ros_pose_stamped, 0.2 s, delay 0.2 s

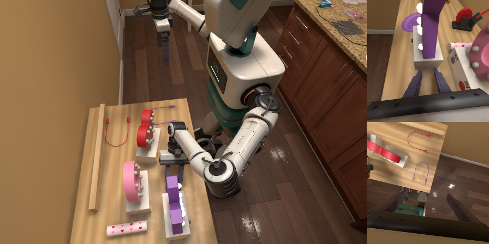R 335 -162 355, 0 0 -100, 0 -100 0, 128. L 409 327 41, 22 60 -77, 97 -10 20, 39. Base. Camera 451 632 927, -15 -57 -80, -97 25 1
right_pose: {position: {x: 0.3354, y: -0.1625, z: 0.3551}, orientation: {x: -1.000, y: 0.000, z: 0.000, w: 0.000}}
right_gripper: {position: 0.1280}
left_pose: {position: {x: 0.4094, y: 0.3269, z: 0.0407}, orientation: {x: -0.676, y: -0.654, z: -0.307, w: 0.145}}
left_gripper: {position: 0.0389}
base: {forward: 0.0000, left: 0.0000, turn_left: 0.000}

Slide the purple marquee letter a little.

left_pose: {position: {x: 0.4119, y: 0.3435, z: 0.0407}, orientation: {x: -0.676, y: -0.654, z: -0.307, w: 0.145}}
base: {forward: -0.0002, left: 0.0000, turn_left: 0.000}
